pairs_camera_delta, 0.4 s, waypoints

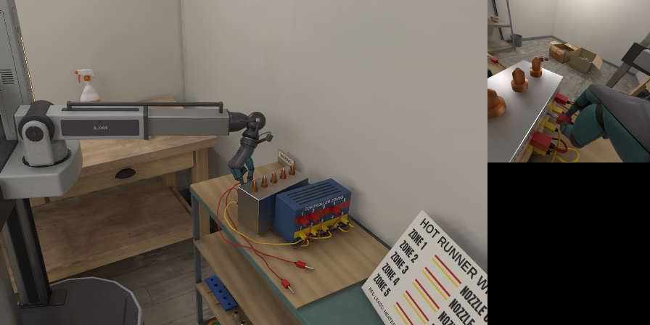R 9 77 1758, 23 94 24, -79 33 -51, 0, tips 15 38 121, 16 62 122, 7 32 70, -8 29 64, -17 31 57. Base. Camera 1884, 1 -88 -48

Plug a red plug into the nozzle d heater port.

position x=+2 y=+1 z=-2 rotation rx=+0.5 ry=-0.6 rz=+0.0 grip=+1 thumb thumb_x=+6 thumb_y=+34 thumb_z=-21 index index_x=+9 index_y=-42 index_z=-23 middle middle_x=+0 middle_y=+0 middle_z=+0 ring ring_x=+0 ring_y=-1 ring_z=-1 little little_x=+1 little_y=+0 little_z=+1 | base forward=+1 left=+0 turn_left=+0.0
